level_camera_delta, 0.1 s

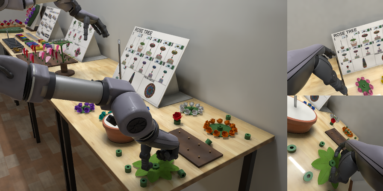R 34 453 588, -1 100 0, 69 1 72, 19, tips 16 23 109, 23 69 110, 5 44 75, -11 40 66, -27 38 60. L -231 235 1295, 27 93 -26, -77 4 -64, 96, tips 15 12 123, 26 -105 124, 5 -106 125, -16 -106 122, -40 -102 103. Base. Camera 468, 0 39 92, 100 0 0

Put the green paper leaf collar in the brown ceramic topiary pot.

R501507501500500500499t500500500i500500500m500500500r500500500l500500499 L500500500t500500500i500500500m500500500
